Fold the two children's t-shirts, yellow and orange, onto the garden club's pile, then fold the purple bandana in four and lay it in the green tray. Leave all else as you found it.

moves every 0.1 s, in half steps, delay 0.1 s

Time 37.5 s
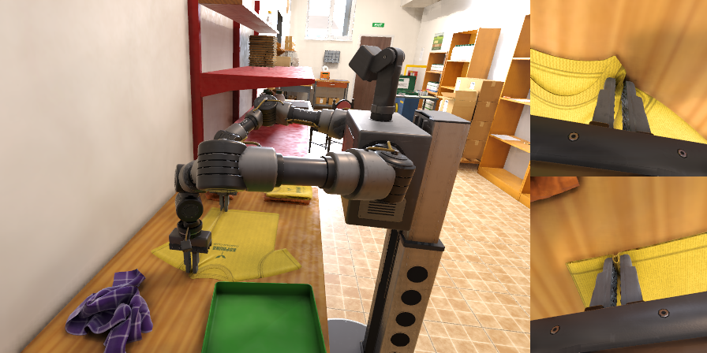C522 R467656544500600500599500486007e506557581 L454656445500600500401500514010e482556399

L500504500
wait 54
R500494502 L500494500
R502484502 L500484500
R502468502500500500495 L498468500
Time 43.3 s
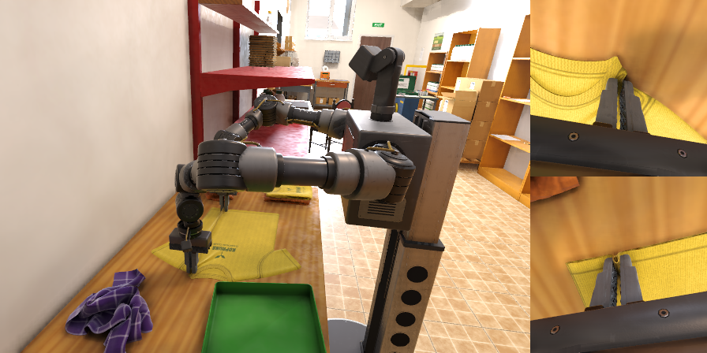C522 R467655544500600500599500486006e506557581 L454656445499600500401499514005e482556399

R502452502 L500452500500500500495
R500434502 L500434500
R497422506 L500422500
R495416505500500502500 L496416503e512442498
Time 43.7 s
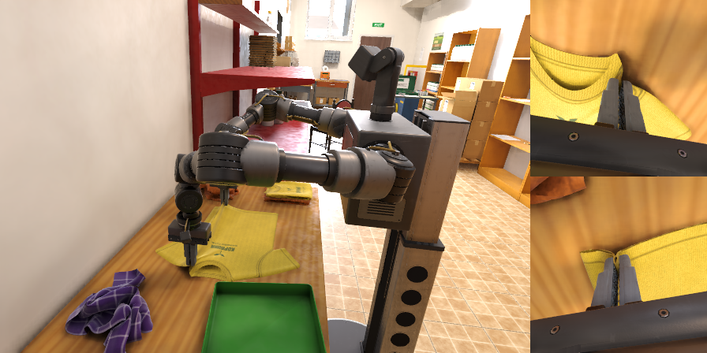C522 R467647545500600500599500486005e508551582 L453647445499600501401499514004e483551398

R495410505 L493412505500500502500e514438502
R493410505501500504500 L489410506499500504500
R487412506501500506500e518438496 L487410506499500506500
R481412507501500506500 L484410504501500506500
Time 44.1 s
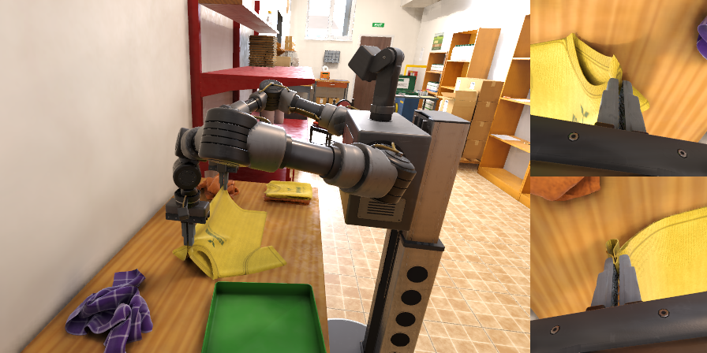C522 R466630545498600500599502486005e511540584 L452630446498600501401498514004e486540397

R479414507501500506500 L482412504501500506500e521438507
R479414507501500508500 L478414505501500508500e526432513
R477414507503500510500e524436483 L475414510501500510500e525436517
R471414510504500512500e525436478 L473414510502500512500e522448513
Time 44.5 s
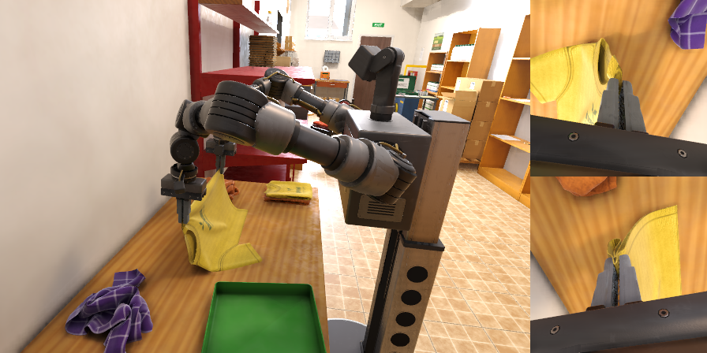C522 R462613547493600501599507486005e514529582 L449613447493600501401493514004e490528399

R467414509502500514500e523444479 L469414508502500514500e520454513
R461418508502500516500 L463416507502500516500
R457422508502500516500 L459418512502500516500
R453424511502500518500 L456420514501500518500
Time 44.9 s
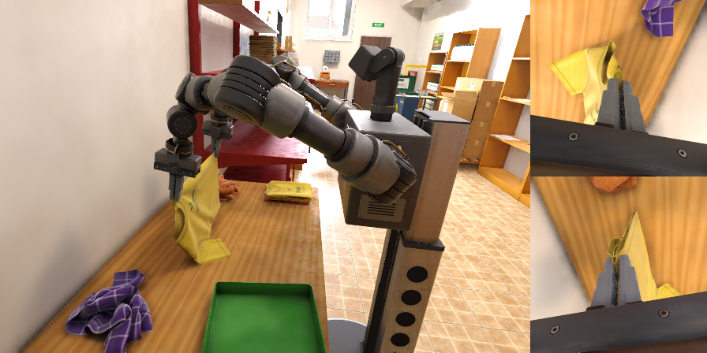C522 R456596548485599502598515487005e519518579 L443596448485599502402485513004e494518401

R453426513503500520500 L451426513501500518500
R449430513503500520500 L447432511503500520500
R447434509503500520500 L443438512503500520500
R447444507504500518500 L445448512503500520500
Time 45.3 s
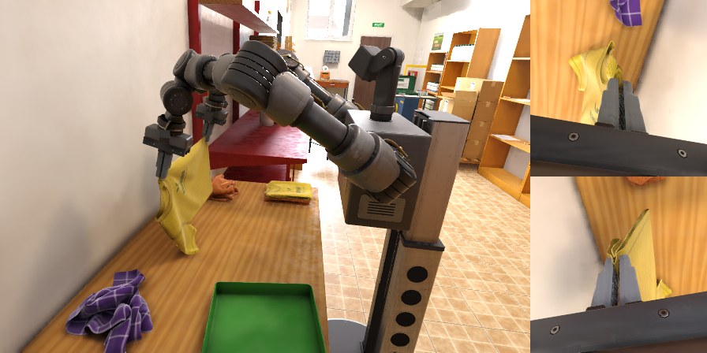C522 R446582551473596504595527487005e521513575 L433581451473596504405473513003e497512406

R449454509504500518500 L449456511502500518500
R455466510502500516500 L457464508502500516500
R463472509502500514500 L463472507502500512500
R475478508501500510500 L473480506501500510500
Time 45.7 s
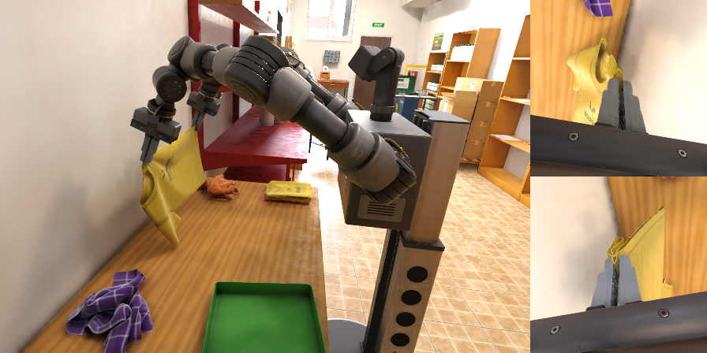C522 R436572552463593506592538488005e521511570 L423572453463593505408462513003e497511410

R482484504 L480486503
R490492501501500504500 L490492501501500504500
hold
R500500500
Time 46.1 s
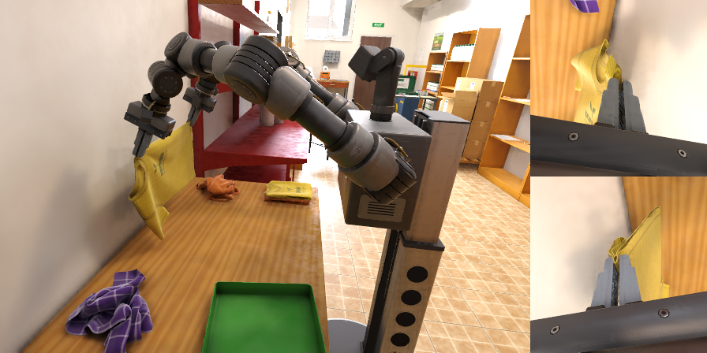C522 R432569553459591506590542488005e520511569 L419569454459591506410458513003e497511413

hold
hold
hold
hold
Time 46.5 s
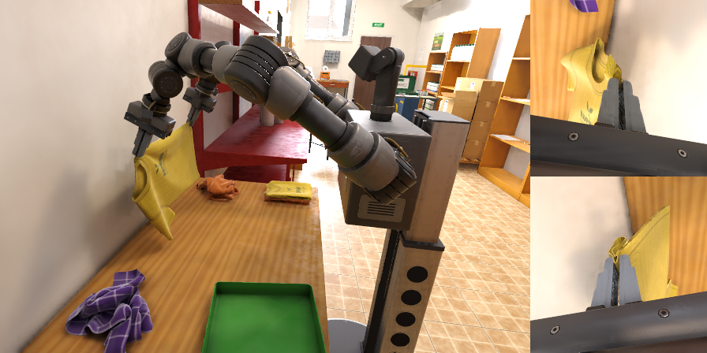C522 R432569553458591506590542488005e520511569 L419569454458591506410458513003e497511412

hold
hold
hold
hold
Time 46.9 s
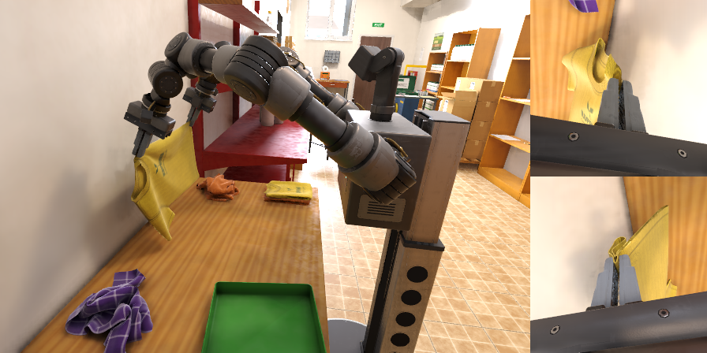C522 R432569553458591506590542488005e520511569 L419569454458591506410458513003e497511412

hold
hold
hold
hold
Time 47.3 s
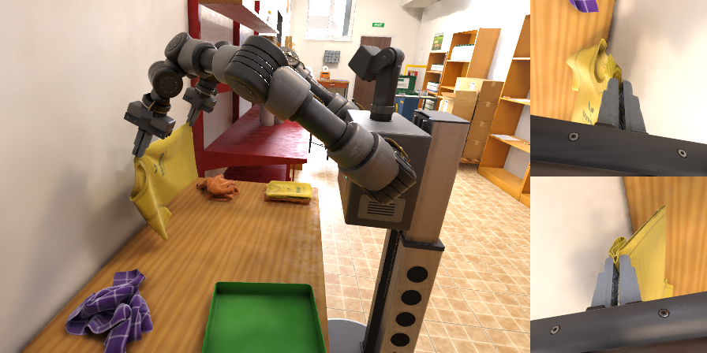C522 R432569553458591506590542488005e520511569 L419569454458591506410458513003e497511412

hold
hold
hold
hold
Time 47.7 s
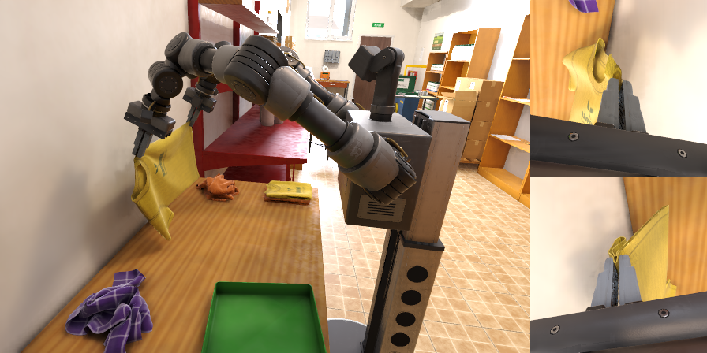C522 R432569553458591506590542488005e520511569 L419569454458591506410458513003e497511412

hold
hold
hold
hold
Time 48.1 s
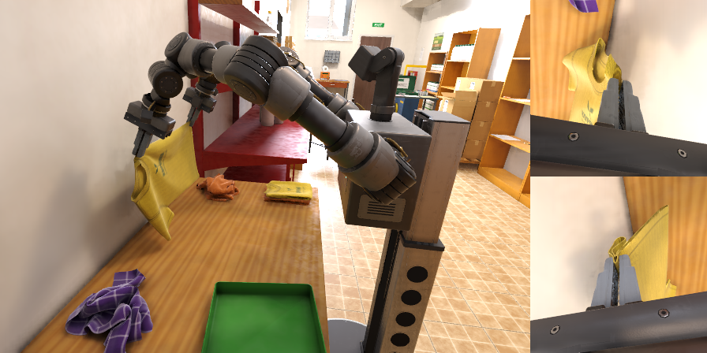C522 R432569553458591506590542488005e520511569 L419569454458591506410458513003e497511412

hold
hold
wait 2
R508502499 L508502497
R518504496 L518506496e507492481
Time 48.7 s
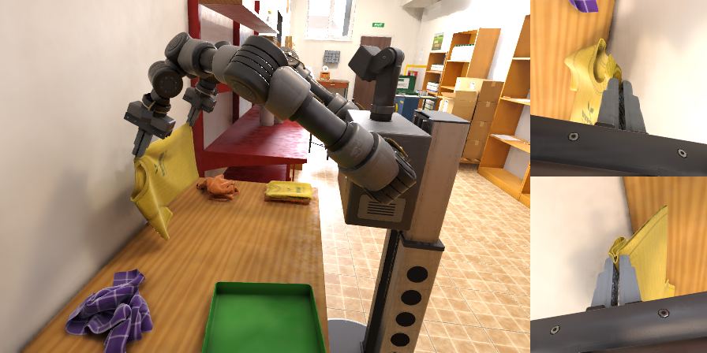C522 R432569553458591506590542488005e520511569 L419569454458591506410458513003e497511412

R531508494 L531510494
R541512492 L543512492
R555520492 L555520490
R563528491 L563526489
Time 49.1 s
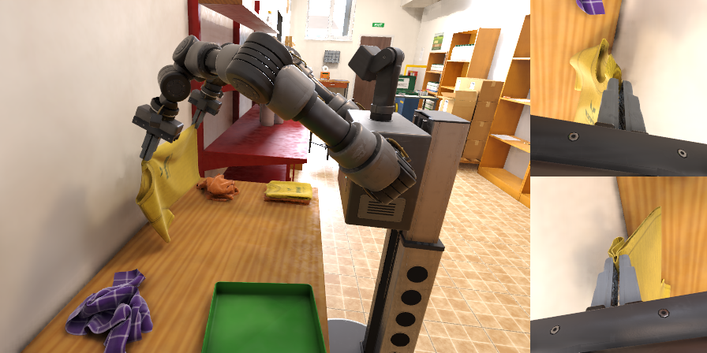C522 R439571552458590506590543488005e523510574 L425572452458591506410458513003e499509407

R570536492 L567534491
R570542492 L568540493
R568548493500500498500 L568546493e509506460
R564550493 L566550493500500498500
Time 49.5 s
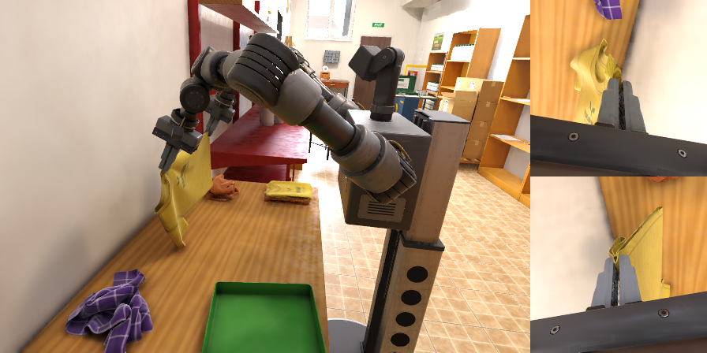C522 R452579550458590506590543488005e527510584 L438579451458590506410457513003e501510397

R562552493499500496500e510510529 L563552491
R561552491e508510525 L561556489499500496500
R561552491499500496500e505512522 L561554489499500496500
R559552490499500496500e501514518 L559554490499500496500
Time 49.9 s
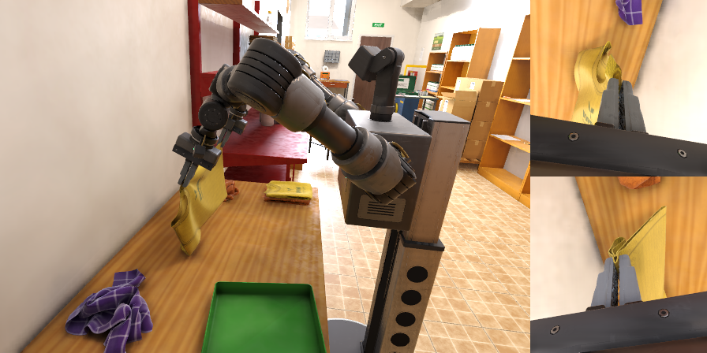C522 R464589549459591506590541488005e529512591 L450589449459591506410459513003e501512391

R559556492499500494500e496516515 L561556489499500494500
R557558492499500492500e494518513 L559558490499500492500
R555558492499500492500 L555558492499500490500
R553560493499500490500 L554556494499500490500
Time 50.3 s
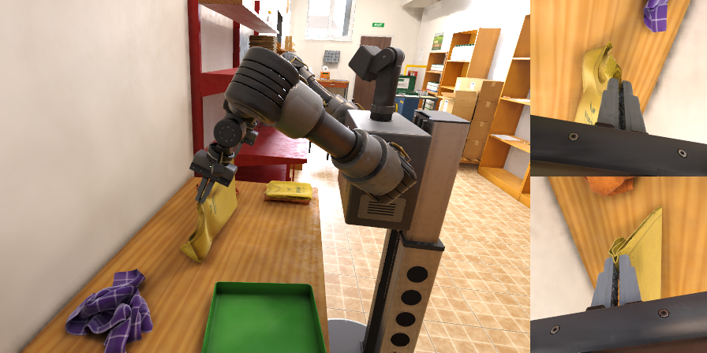C522 R475600547463593506592538487005e528515594 L462600447462593505408462513003e500516388

R554560494499500490500 L553556493499500490500
R554562494499500490500 L553558493499500492500
R552562495499500492500 L551562493499500492500
R550562493499500492500 L551564493499500492500e481526509
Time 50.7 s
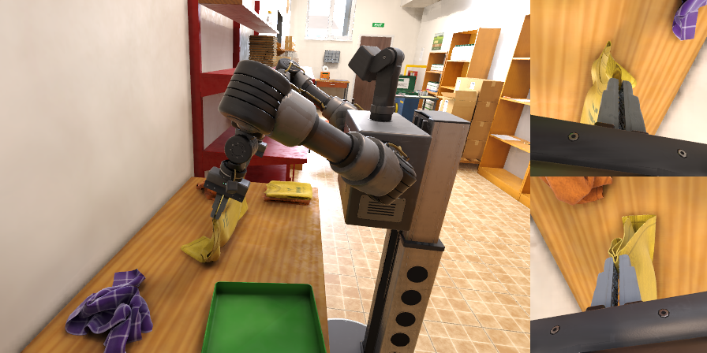C522 R486612546468595505594532487005e526521595 L473611446468595504406467513003e497520387

R549562491499500494500 L549568491499500492500e480530513
R549564491499500494500 L548566493
R547566491e472536488 L546568494499500496500
R544568494499500496500e472540486 L546568494499500496500
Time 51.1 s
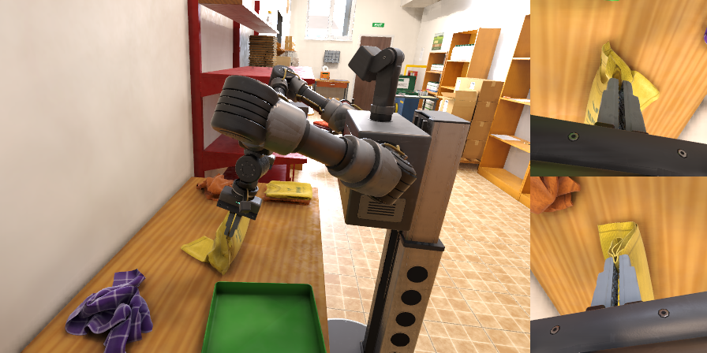C522 R495624544472596504595528487005e521527594 L482625445472596504405471513003e493527390

R542570494499500496500e469546484 L546570494499500496500
R544570494499500496500 L544570494499500496500
R545566492499500496500 L544566494499500496500
R548566493499500494500 L546564494499500494500
